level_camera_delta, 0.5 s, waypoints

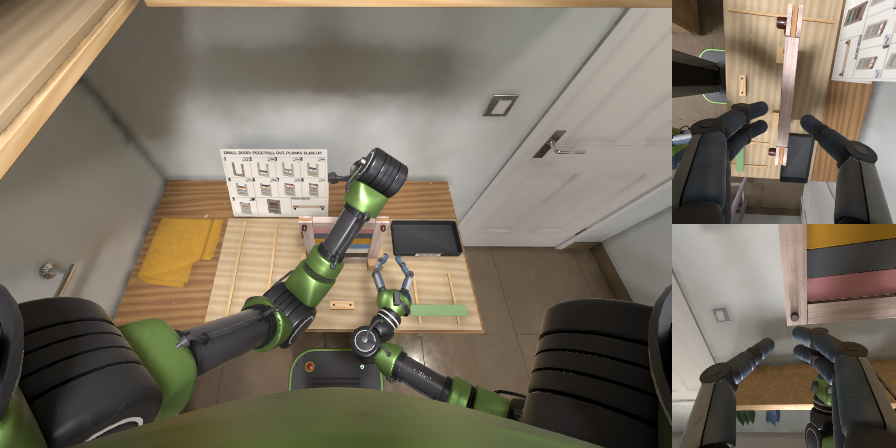R 156 719 289, 5 0 100, -100 0 5, 20, tips 0 -19 146, 12 17 146, -12 17 146. L 39 618 408, -21 98 0, 1 0 100, 35, tips 0 27 145, 12 -25 147, -12 -26 147. Base. Head 0 60. Camera 1042, 0 87 49, 100 0 0

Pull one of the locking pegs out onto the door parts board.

R485499569500500500501t500500500i500500500m500500500 L485588505500500499501t500500501i500500500m500500500 B500500500 E500500
